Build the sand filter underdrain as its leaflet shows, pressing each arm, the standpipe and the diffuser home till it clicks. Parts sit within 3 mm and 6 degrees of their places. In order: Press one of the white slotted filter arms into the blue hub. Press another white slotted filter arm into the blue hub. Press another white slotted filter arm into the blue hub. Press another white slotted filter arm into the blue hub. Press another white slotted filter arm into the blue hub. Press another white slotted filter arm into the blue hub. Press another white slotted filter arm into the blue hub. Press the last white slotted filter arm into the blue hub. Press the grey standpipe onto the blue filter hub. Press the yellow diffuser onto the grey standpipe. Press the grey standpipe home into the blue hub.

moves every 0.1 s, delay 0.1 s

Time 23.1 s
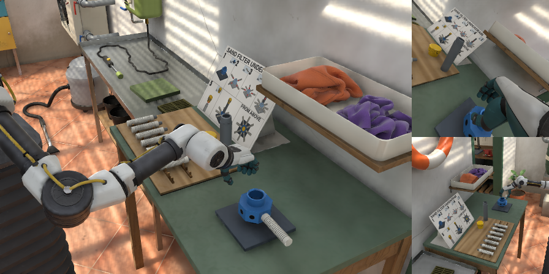C532 R517669477513597521559476577037t515521624i521572625m505572625r488573622l472575609e428632407

R456494547500486503500
R455496547500486503500
R454496546500486503500
R451498545500486503500
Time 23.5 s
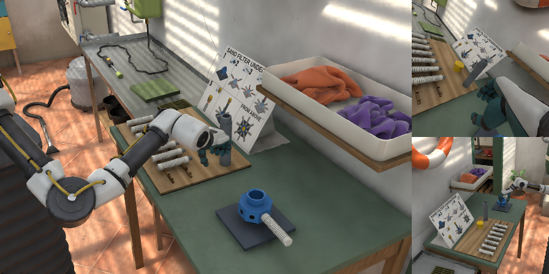C532 R499667496505597522544478587037t515521624i521572625m505572625r488573622l472575609e427641414

R449499544500486503500
R448501543499486503500
R447503542499486503500
R447506540499486503500
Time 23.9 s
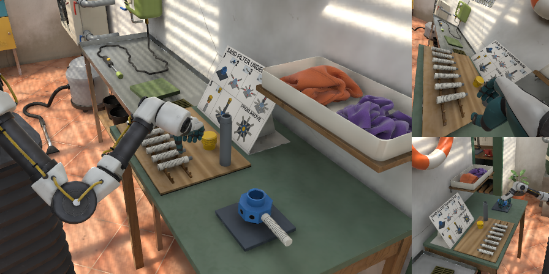C532 R479668514497598522527480594037t515521624i521572625m505572625r488573622l472575609e421653428

R446508539499486503500
R447509536499486503500
R448510533499486503500
R447513530498485502500
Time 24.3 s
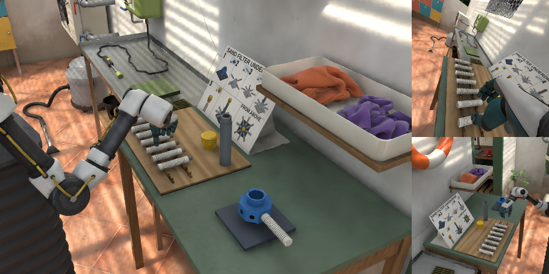C532 R460671527490598519511482598037t515521624i521572625m505572625r488573622l472575609e410664449

R447516528498485502500
R452522524498485502500
R462529518497485502500
R475527511498488502500
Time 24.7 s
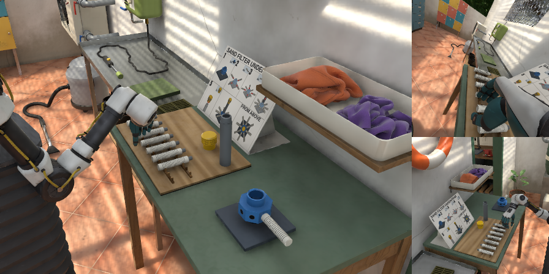C532 R437680540483598513489485598037t515521624i521572625m505572625r488573622l472575609e393668468

R489514505
hold
R499498500500500500500
hold
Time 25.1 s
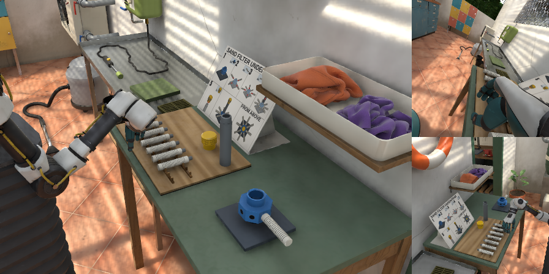C532 R433686542480597511481485597037t515521624i521572625m505572625r488573622l472575609e388668472

hold
B505502505
B514505513
B524509522
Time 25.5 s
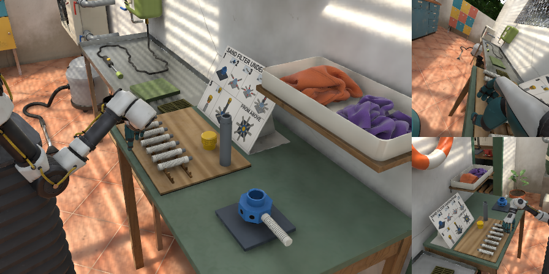C532 R433685543480597511480485597037t515521624i521572625m505572625r488573622l472575609e388668473

B532513529
B539516535
B544517540
B545518542
